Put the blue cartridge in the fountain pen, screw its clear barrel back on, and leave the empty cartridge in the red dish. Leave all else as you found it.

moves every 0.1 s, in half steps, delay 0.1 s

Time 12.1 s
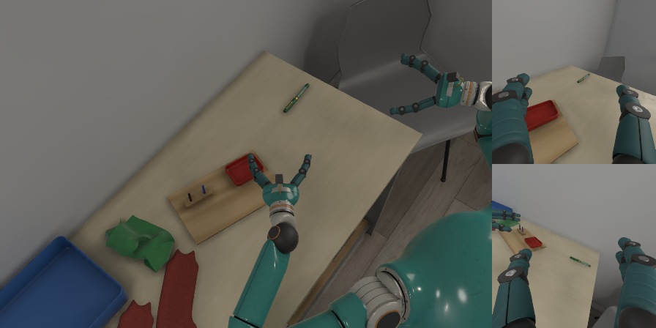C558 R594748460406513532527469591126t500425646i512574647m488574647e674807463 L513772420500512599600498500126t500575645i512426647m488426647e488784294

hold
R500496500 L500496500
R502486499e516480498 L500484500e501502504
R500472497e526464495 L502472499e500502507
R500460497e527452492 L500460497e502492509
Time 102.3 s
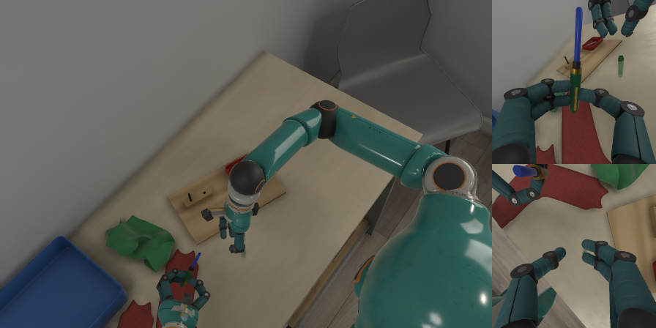C558 R483779367482597485470509595023t500479645i512520647m488520646e541743430 L455784348505534594590540481007t500513629i512489630m488489630e499797244

R525552519519482478500
R517544512518484481500
R512532506515488486500
R507522502510492490500
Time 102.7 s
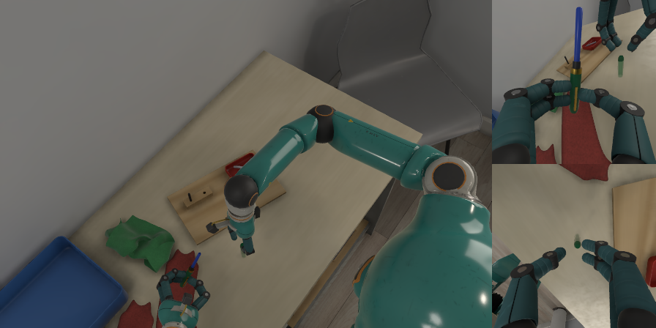C558 R488790371497600497459502591023t500479645i512520647m488520646e539745428 L455784348505534594590540481007t500513629i512489630m488489630e499797244

R503512500
R500506500502498499500
hold
hold
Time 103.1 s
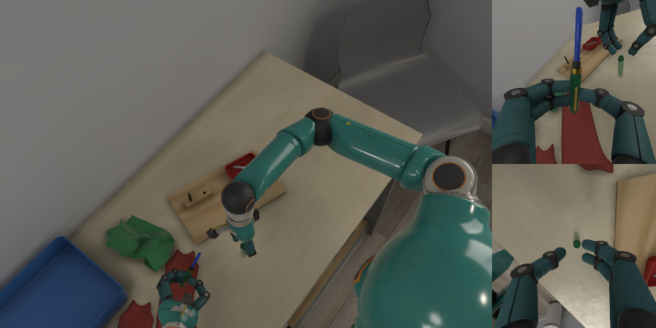C558 R489792372500600500456500590023t500479645i512520647m488520646e538746427 L455784348505534594590540481007t500513629i512489630m488489630e499797244

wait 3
R500510500
R498524501
R498540501
R498548501
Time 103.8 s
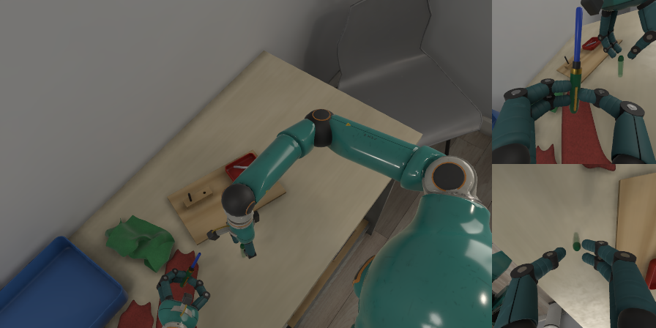C558 R489796372500600500456500590023t500479645i512520647m488520646e538747427 L455784348505534594590540481007t500513629i512489630m488489630e499797244

R500542500
R500530500
R500516500
R500506500
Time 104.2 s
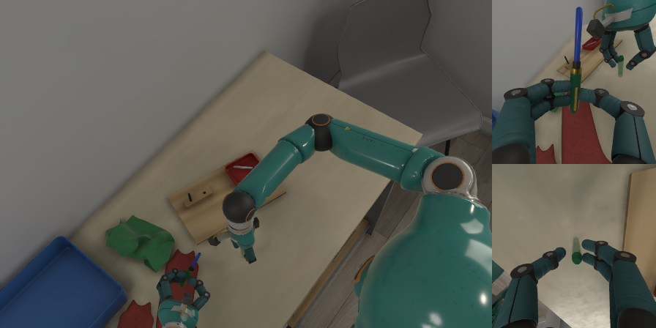C558 R489804372501600500456500590023t500479645i512520647m488520646e539751426 L455784348505534594590540481007t500513629i512489630m488489630e499797244

hold
Rt500503500i500496500m500497500
Rt500504500i500495500m500496500
Ri500495500
Rt500504500i500495500m500496500
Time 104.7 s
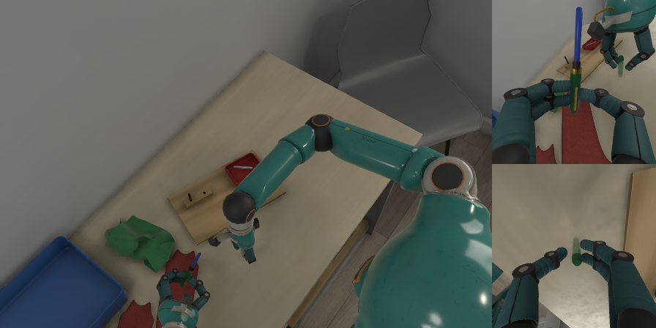C558 R489804372500600500456500590018t500482645i512516647m488517646e539752426 L455784348505534594590540481007t500513629i512489630m488489630e499797244

Rt500504500i500495500m500496500
Rt500504500i500495500m500496500
Rt500504500i500495500m500496500
Rt500504500i500495500m500496500
